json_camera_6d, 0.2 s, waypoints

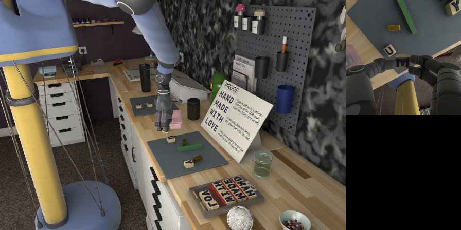R -34 64 1338, 4 91 41, -30 40 -86, 28, tips 0 -27 159, 15 23 160, -15 23 160. Base. Camera 1460, -4 -91 -41
{"arm": {"position": [-0.034, 0.064, 1.338], "rotation": [0.953, 0.090, -0.288, -0.299, 0.405, -0.864], "gripper": 0.028, "thumb": [0.000, -0.027, 0.159], "index": [0.015, 0.023, 0.160], "middle": [-0.015, 0.023, 0.160]}, "base": [0.000, 0.000, 0.000]}

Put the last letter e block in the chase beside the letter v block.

{"arm": {"position": [-0.010, 0.090, 1.285], "rotation": [0.901, 0.146, -0.408, -0.432, 0.380, -0.818], "gripper": 0.013, "thumb": [0.000, -0.018, 0.155], "index": [0.015, 0.015, 0.157], "middle": [-0.015, 0.016, 0.158]}, "base": [0.000, 0.000, 0.000]}
